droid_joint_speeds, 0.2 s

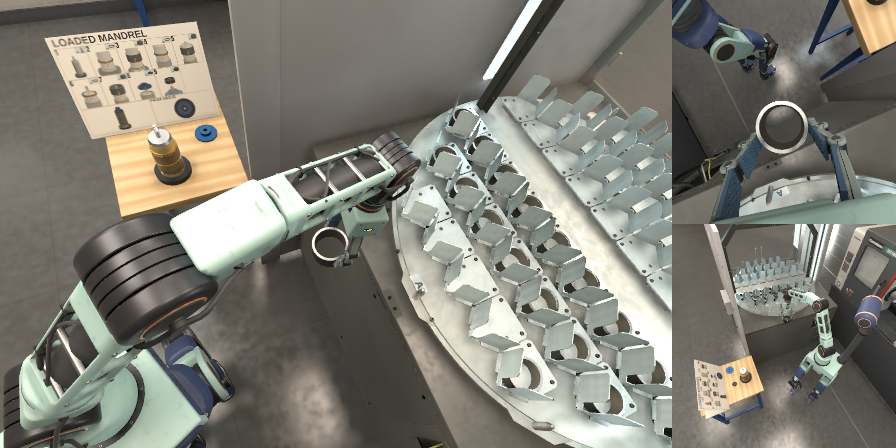R joints 114 32 19 79 -6 78 27, -59 -507 343, 9 12 -99, 84 -54 1, 77. Torso joints 439. Base. Camera -212 -209 1032, 24 -42 -88, -71 -69 14

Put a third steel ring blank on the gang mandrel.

[-0.01, 0.00, 0.00, 0.00, 0.00, 0.00, 0.01, 0.52, 0.000, 0.308, 0.076, -0.15]
